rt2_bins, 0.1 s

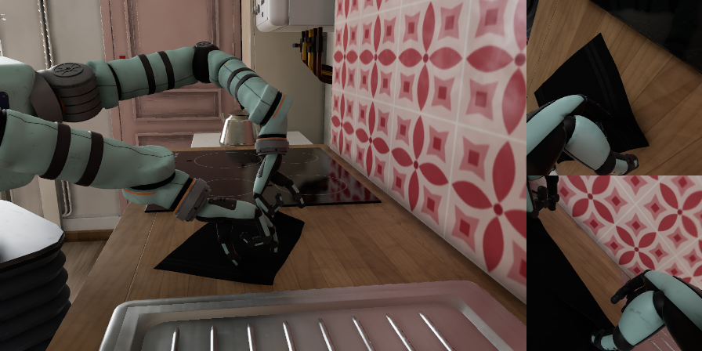R 562 238 28, 27 22 -94, 74 58 34, 28, tips 13 11 104, 13 67 105, 5 37 62. L 497 414 30, 60 25 -76, 44 69 57, 30, tips 13 -11 104, 13 -71 106, 5 -36 62. Camera 955 -233 323, -60 75 -27, 78 62 0

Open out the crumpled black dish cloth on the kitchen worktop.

0 128 128 128 128 128 128 167 128 128 128 128 128 128 128 128 128 128 128 128 128 128 128 154 128 128 128 128 129 128 128 128 128
